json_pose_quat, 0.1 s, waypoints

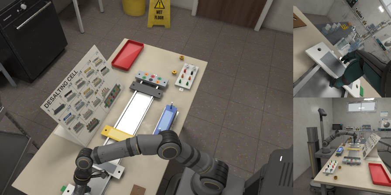R 521 295 24, 0 0 -100, 1 100 0, 66, tips 12 0 104, 17 78 106, 4 78 105. Base. Camera 190 391 1033, 24 -54 -80, -92 -40 0
{"arm": {"position": [0.521, 0.295, 0.024], "rotation": [0.001, 0.004, 1.000, -0.001], "gripper": 0.066, "thumb": [0.012, 0.000, 0.104], "index": [0.017, 0.078, 0.106], "middle": [0.004, 0.078, 0.105]}, "base": [0.000, 0.000, 0.000]}

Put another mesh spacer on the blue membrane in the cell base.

{"arm": {"rotation": [-0.002, 0.010, 1.000, -0.003], "gripper": 0.059, "thumb": [0.012, 0.006, 0.105], "index": [0.017, 0.074, 0.106], "middle": [0.004, 0.072, 0.105]}, "base": [0.000, 0.001, 0.000]}
